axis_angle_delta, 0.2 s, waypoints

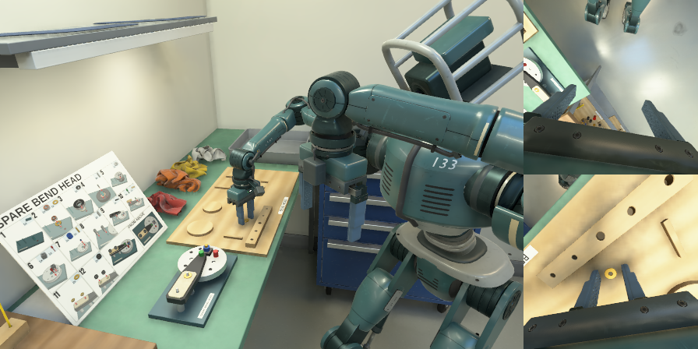R 308 -461 24, 0 0 -100, 95 32 0, 36. L 414 47 327, 0 0 -100, 0 100 0, 110. Base. Camera 779 442 662, -46 -78 -43, -85 53 -4

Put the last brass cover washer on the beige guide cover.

right position: 0.0 -0.1 -0.1; gripper: 0.0
